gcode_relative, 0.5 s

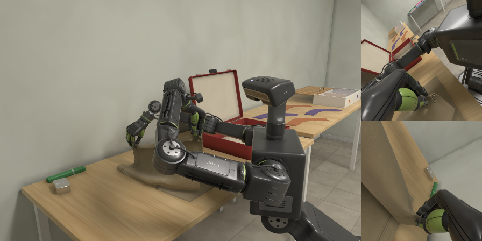R 685 -243 115, 29 -17 -94, 49 87 0, 0, tips 15 38 126, 21 53 126, 4 52 128, -12 47 121, -28 49 110. L 318 -40 263, -1 1 -100, 50 87 0, 0, tips 15 -40 126, 22 -53 127, 2 -50 126, -13 -47 121, -28 -49 109. Base. Camera 98 1063 628, 24 -93 -26, -97 -25 -2

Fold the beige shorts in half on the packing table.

T1 G91 G1 X-0.8 Y-1.5 Z0.2 A0.1 B-0.1 C0.0 S0.1
T2 G91 G1 X-0.9 Y-1.8 Z0.2 A0.1 B-0.1 C0.0 S0.4
